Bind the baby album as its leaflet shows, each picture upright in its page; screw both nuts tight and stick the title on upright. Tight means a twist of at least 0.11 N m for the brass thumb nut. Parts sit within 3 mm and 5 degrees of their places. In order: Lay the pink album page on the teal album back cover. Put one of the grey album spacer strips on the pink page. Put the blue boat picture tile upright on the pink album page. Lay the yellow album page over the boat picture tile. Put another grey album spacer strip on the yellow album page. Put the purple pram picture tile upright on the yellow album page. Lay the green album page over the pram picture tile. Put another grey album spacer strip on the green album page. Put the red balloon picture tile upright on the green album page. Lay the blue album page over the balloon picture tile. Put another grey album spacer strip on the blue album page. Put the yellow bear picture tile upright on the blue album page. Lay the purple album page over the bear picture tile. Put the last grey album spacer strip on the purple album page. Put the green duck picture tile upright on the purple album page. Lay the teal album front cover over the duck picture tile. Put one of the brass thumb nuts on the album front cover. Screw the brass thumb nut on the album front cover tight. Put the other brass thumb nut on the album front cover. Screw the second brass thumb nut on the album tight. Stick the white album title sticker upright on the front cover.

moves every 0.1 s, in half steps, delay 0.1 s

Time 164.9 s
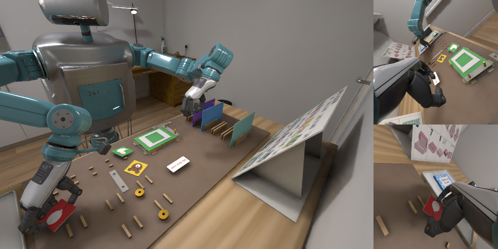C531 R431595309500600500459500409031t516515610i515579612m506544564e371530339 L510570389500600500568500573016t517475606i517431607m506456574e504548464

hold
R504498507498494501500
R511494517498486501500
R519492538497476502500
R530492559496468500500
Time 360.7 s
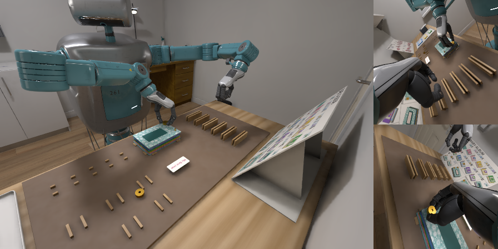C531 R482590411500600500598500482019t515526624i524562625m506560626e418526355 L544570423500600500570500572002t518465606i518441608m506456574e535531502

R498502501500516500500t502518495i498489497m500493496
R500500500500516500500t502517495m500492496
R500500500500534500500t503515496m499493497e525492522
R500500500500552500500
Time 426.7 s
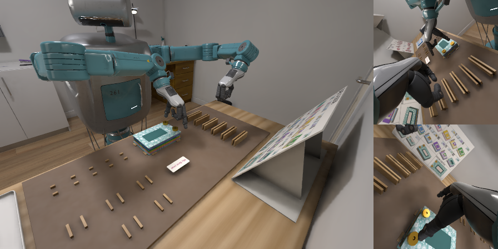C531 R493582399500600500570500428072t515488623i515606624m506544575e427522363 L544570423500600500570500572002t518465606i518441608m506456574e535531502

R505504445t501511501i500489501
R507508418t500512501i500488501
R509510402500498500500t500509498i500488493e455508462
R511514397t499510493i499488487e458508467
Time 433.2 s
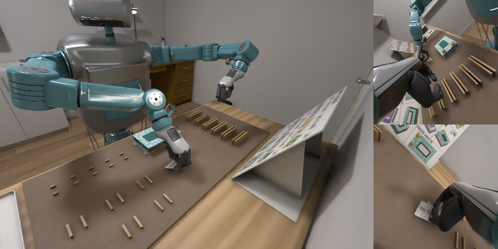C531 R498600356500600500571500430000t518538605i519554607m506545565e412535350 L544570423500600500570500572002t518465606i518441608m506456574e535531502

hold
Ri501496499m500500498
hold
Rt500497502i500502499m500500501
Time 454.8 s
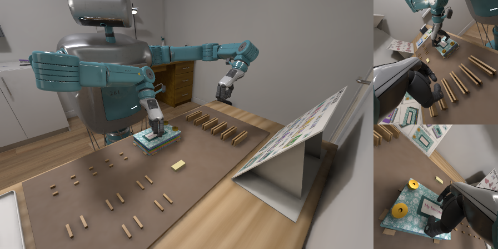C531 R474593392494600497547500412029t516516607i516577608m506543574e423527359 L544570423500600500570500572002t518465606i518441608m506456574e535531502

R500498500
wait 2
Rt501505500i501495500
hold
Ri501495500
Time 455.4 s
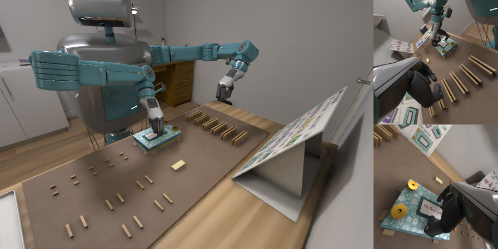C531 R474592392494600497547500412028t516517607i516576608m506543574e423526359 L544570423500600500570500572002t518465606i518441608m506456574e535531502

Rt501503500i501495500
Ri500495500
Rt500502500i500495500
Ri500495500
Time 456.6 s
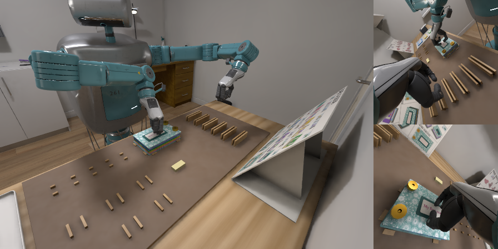C531 R474592392494600497547500412006t517530607i518558608m506543574e423526359 L544570423500600500570500572002t518465606i518441608m506456574e535531502

Rt500504500i500499500
Rt500504500
Rt500504500
Rt501501499i501497498
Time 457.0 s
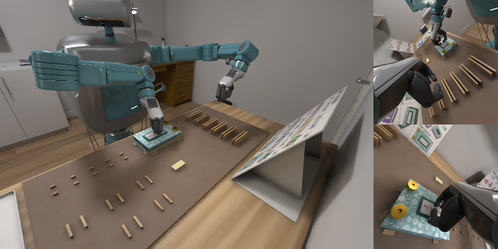C531 R474592392494600497547500412001t517534606i518557608m506543574e423526359 L544570423500600500570500572002t518465606i518441608m506456574e535531502

Rt501500500i500500499
R496502498501502497500t500500499i500498499
R491506494504502491500t500503498i500496498m500500498
R490506495505502490500t500506497i501494497m500500497
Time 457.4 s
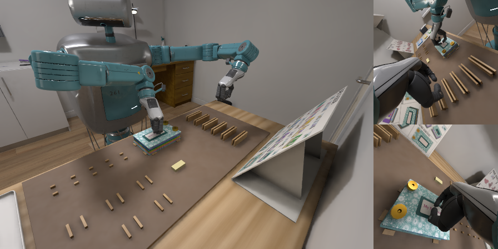C531 R474592392495600497547500411000t518536606i519556607m506543574e423526358 L544570424500600500570500572002t518465606i518441608m506456574e535531502

R493504497503500493500t500499501i500501501m500500501
R500506500t499499502i499504502
R502508499
R500510500t500500501
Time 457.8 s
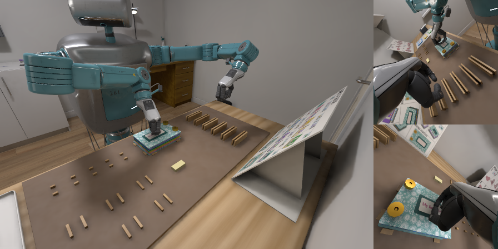C531 R473593391500600500546500411000t518538605i519555607m507543573e420528356 L544570424500600500570500572002t518465606i518441608m506456574e535531502

R498512501
R500512500
R500516500
R500518500i500500501
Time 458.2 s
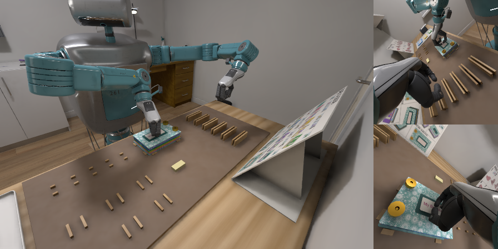C531 R473595391500600499546499411000t517538606i519557607m507543574e420529356 L544570424500600500570500572002t518465606i518441608m506456574e535531502

Ri500501501
R498518501t500501500i500499500m500500499
Rt501503499i501497499m500500497
Rt501505498i501495498
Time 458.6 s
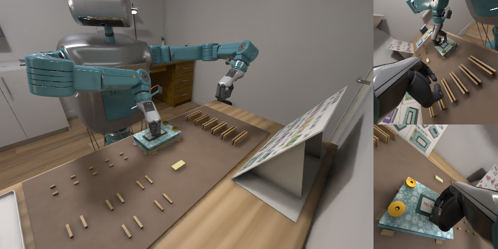C531 R473595391501600499546499411000t517539604i519556606m507543574e420529356 L544570424500600500570500572002t518465606i518441608m506456574e535531502

Rt501505499i501495499m500500497
Rm500500497
Rt501502500i500498501m500500497
R498514501m500500497
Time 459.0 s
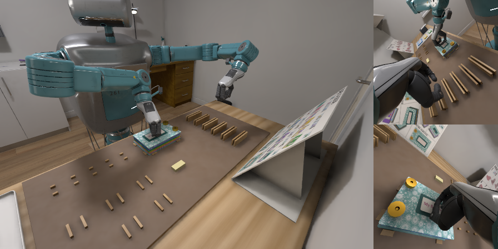C531 R473595391501600499546499411000t518542603i520553604m507543570e420529356 L544570424500600500570500572002t518465606i518441608m506456574e535531502

R498502501t500498503i499501503e501492502
R497478502t498489508i497511508m500500502e496478500
R487448499t497475511i496524511m500499504e485468495
R470424493t496473509i497524507e465452486
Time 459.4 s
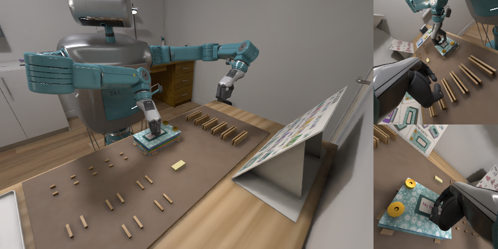C531 R472592391500600500546500411000t517537608i518559609m507543569e420527356 L544570423500600500570500572002t518465606i518441608m506456574e535531502

R455416488t497479505i498521505m500501504e452430488
R449412487t499488502e441420489
R451422490e444438490
R461438491t501497500i500502500e454460494
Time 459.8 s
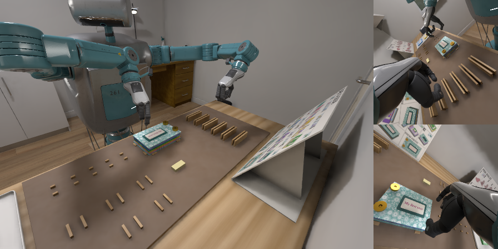C531 R463574388500600499546499411037t514511615i515583617m507544574e411514353 L544570424500600500570500572002t518465606i518441608m506456574e535531502

R474460493e468478494
Re486492497
R499496498
hold
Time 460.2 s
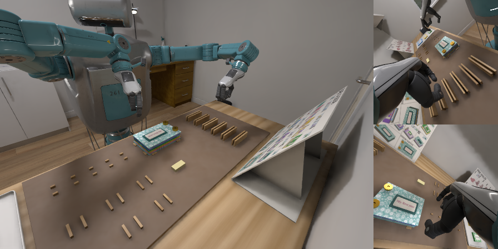C531 R459567387500600500546500411040t515509615i515584616m507544574e403508352 L544570423500600500570500572002t518465606i518441608m506456574e535531502

hold
hold
Lt500503500i500497500
Lt500507500i499492500
Lt499513501i498487500
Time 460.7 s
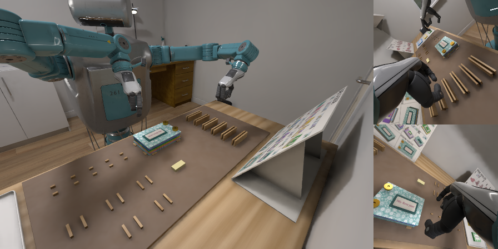C531 R458567387500600500546500411040t515509615i515584616m507544574e404508352 L544570424500600500570500572004t518467606i518439608m506456574e535531502

Lt497516502i497484501
Lt497516508i498482509
Lt497512508
Lt498508506
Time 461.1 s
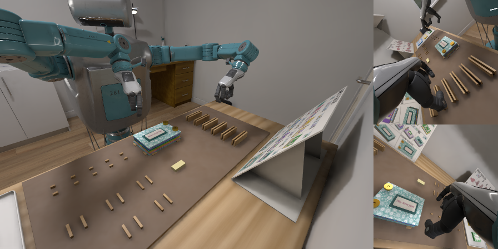C531 R459567387500600500546500411040t515509615i515584616m507544574e404508352 L544570423500600500570500572031t515484611i515419613m506456574e535531502

Lt500505503
hold
hold
hold
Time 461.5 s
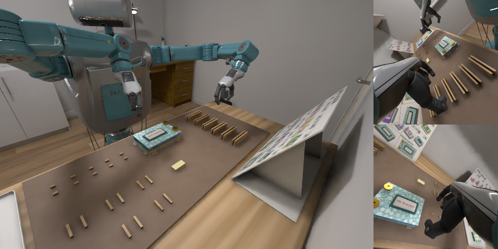C531 R459567387500600500546500411040t515509615i515584616m507544574e404508352 L544570423500600500570500572040t514491615i515415617m506456574e535531502

hold
hold
hold
hold
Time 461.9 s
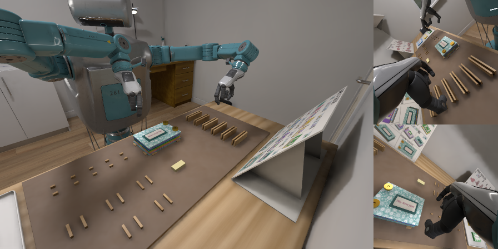C531 R459567387500600500546500411040t515509615i515584616m507544574e404508352 L544570423500600500570500572040t515491615i515415617m506456574e535531502

hold
hold
hold
hold
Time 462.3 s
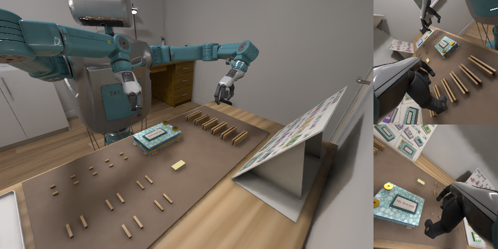C531 R459567387500600500546500411040t515509615i515584616m507544574e404508352 L544570423500600500570500572040t515491615i515415617m506456574e535531502

done
